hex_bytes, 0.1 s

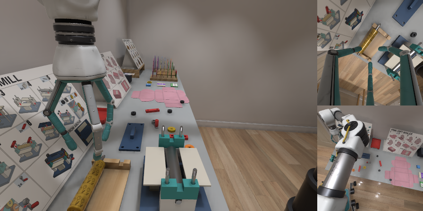R -133 217 288, 1 100 -1, 100 -1 8, 61, tips 0 -37 200, 31 19 200, -32 19 200. Base. Camera 364, 2 38 92, 100 -5 0

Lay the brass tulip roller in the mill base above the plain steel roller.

8077F68C88047FE81EA66800800800800800800800800800800800800
